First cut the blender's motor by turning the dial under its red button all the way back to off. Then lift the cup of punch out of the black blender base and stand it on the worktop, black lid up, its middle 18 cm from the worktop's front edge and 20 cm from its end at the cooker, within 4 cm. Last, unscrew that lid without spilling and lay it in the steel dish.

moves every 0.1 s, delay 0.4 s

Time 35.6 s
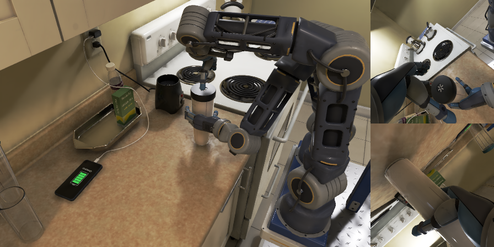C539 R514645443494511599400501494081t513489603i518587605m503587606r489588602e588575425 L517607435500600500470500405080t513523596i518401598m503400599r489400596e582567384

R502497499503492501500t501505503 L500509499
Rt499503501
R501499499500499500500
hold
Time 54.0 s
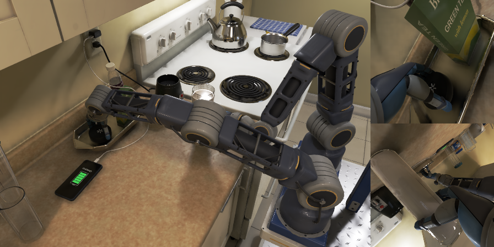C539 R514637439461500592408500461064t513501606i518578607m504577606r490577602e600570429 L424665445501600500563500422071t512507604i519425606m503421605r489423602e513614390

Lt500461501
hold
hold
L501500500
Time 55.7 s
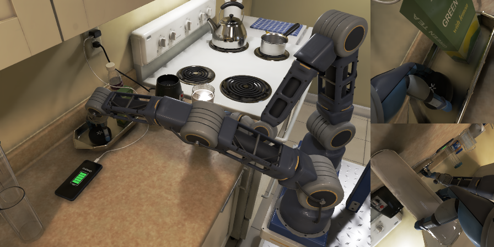C539 R514637439461500592408500461064t513501606i518578607m503577606r490577602e600570429 L424666444501600500563500422071t512507604i519425606m503421605r489423602e512615390

Rt500499500i500501500m500501500r500501500 Lt500501500i500499500m500499500r500499500
Rt500497500i500502500m500503500r500503500 Lt500503498i500497500m500497500r500497500
Ri500501500m500504500r500504500 Lt500504497i500495500m500495500r500495500
Rm500503500 Lt500506496i500486498m500488499r500486499
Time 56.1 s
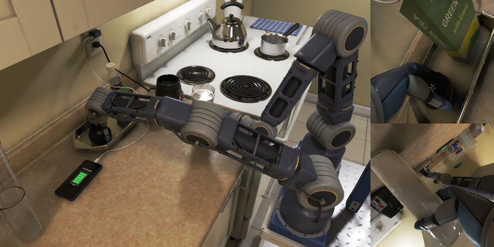C539 R514637439461500592408500461064t513501606i518578607m503577606r490577603e600570429 L424666444501600500563500422072t512507604i519425606m503421605r489423602e512615390

Lt500506497i499487498m500490499r500488499
Lt500501500i499492498m500494499
Lt500497503
L502499500i499500500e498503495
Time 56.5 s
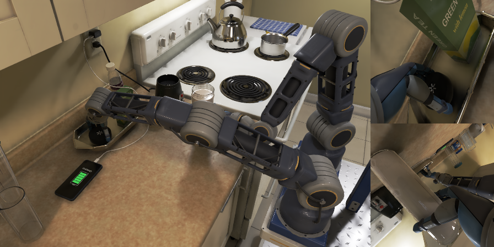C539 R514637439461500592408500461072t513496605i518581607m503580606r489580603e600570429 L424666444501600500563500422079t512511602i519421606m503417606r489419603e512615390

Le496505490
Le495507489
Rt500501500 Le494509490
Le494510490
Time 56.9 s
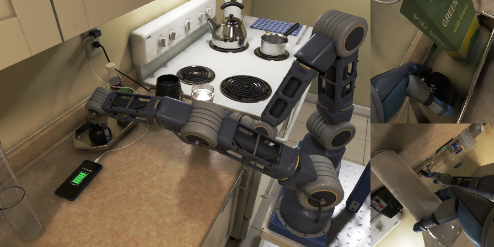C539 R514637439461500592408500461072t513497605i518582607m503581606r489581603e600570429 L424666444501600500563500422080t512514602i518410604m503410605r489409602e512615390

Le494511490
Ri499499500 L501499500e494511491
Le494512491
Le494513492
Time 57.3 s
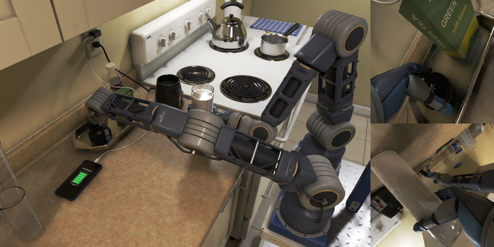C539 R514637439461500592408500461071t513497605i518582607m503581606r489581603e600570429 L424667445501600500563500422080t512512603i518410604m503410605r489409602e510617386

Le494514493
Rt500499500i501500500 Le494515494
Le494516495
Le495517496
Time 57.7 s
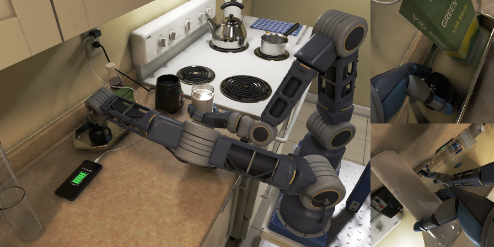C539 R514637439461500592408500461071t513498605i517581607m503581606r489581603e600570429 L424666444501600500563500423080t512512603i518410604m503410605r489409602e508622381

Ri500498500 Le495517497
Le495517498
Le495518500
Le496518501
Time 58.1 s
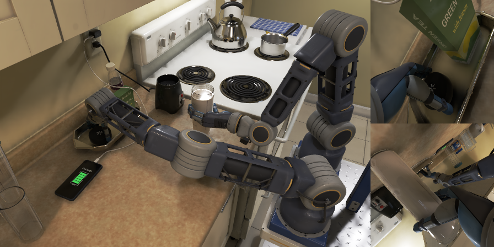C539 R514637439461500592408500461072t513497605i518581607m503581606r489581603e600570429 L424667444501600500563500422080t512512603i518410604m503410605r489409602e506628378

Le496518503
R502499498 L501497500e497515504
R503499493 L502491499e499505504
R506500487t500501500 L503485498
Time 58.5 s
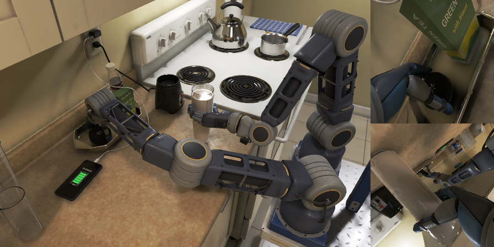C539 R514637439461500592408500461071t513496605i518579607m503581606r489581603e600570429 L424667444501600500563500423080t512512603i518410604m503410605r489409602e503636377

R509500481i500501500m500504500r500504500 L504479498
R511499478t500498499i500504499m500505499r500506500 L505475497
R513498475t500496499i500506499m500505499 L510472494
R515497474t500496499 L518471490
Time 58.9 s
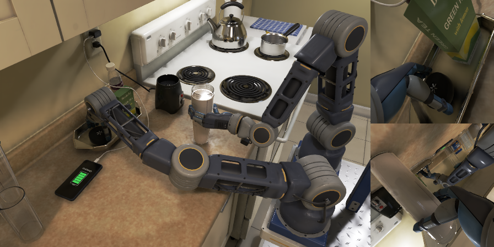C539 R515638437461500592408500461071t513497605i518579607m503581606r489581603e600570428 L424664444501600500563500423080t512512603i518410604m503410605r489409602e502641378

R518494474t500497499i500504499 L529472483e505490464
R519492475t500498500 L537474478e507493455
R517492479 L537475475e508496458
R513494485 L533477477
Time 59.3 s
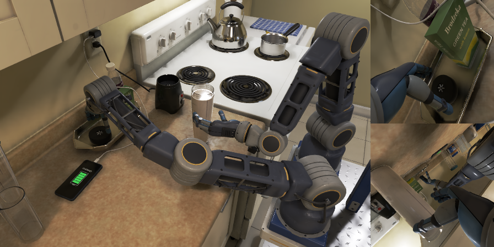C539 R519637427461500592408500461077t513495605i518584606m503586606r489587603e600571426 L427654442500600500563500422080t512512603i518410604m503410605r489409602e504635377

R508497492 L527483482
L521488487
L511494494
hold
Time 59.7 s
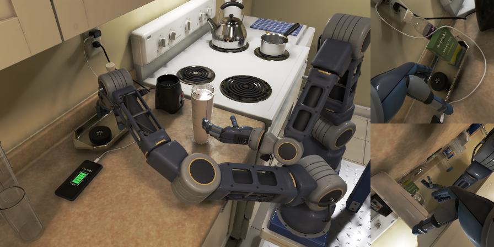C539 R526635417461500592408500461081t513492604i518586605m503586605r489587603e603570424 L442643433500600500563500423080t512512603i518410604m503410605r489409602e506632360

L501499500
hold
hold
R501499500
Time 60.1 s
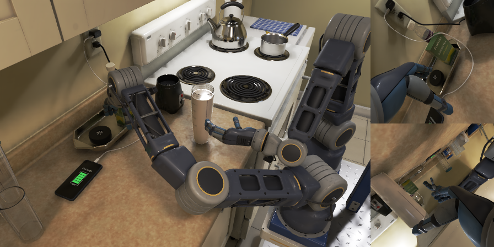C539 R527634416461500592408500461081t513492604i518586605m503586605r489587603e603570423 L449639428500600500563500423080t512512603i518410604m503410605r489409602e510629351

hold
hold
hold
hold
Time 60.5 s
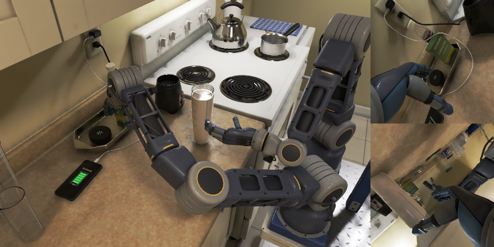C539 R527634416461500592408500461081t513492604i518586605m503586605r489587603e603570423 L449639428501600500563500423080t512512603i518410604m503410605r489409602e510629351

hold
hold
hold
hold
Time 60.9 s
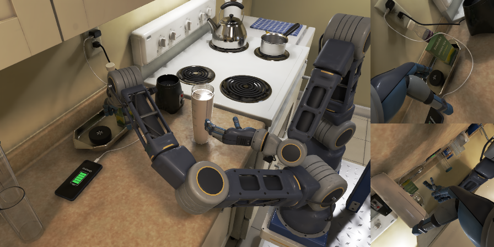C539 R527634416461500592408500461081t513492604i518586605m503586605r489587603e603570423 L449639428501600500563500422080t512512603i518410604m503410605r489409602e510629351

done
